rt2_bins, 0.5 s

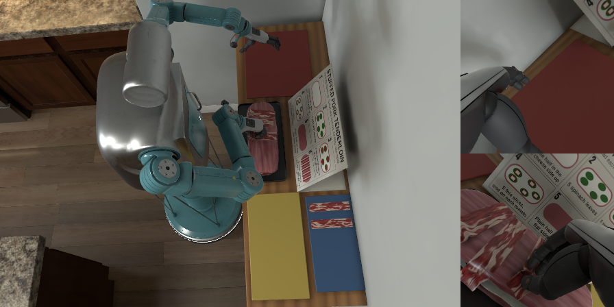R 330 39 943, 0 0 -100, 100 -8 0, 13, tips 16 33 124, 21 61 125, 4 60 125. L 405 411 983, 0 0 -100, -100 7 0, 96, tips 15 33 110, 21 -125 110, 4 -127 111. Base. Camera 288 -636 2367, -4 39 -92, 99 -11 -9

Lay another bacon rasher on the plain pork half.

0 145 114 147 128 128 128 133 129 122 128 128 133 128 128 136 127 128 128 128 128 128 128 0 128 128 128 128 128 128 128 128 128 128 128 128
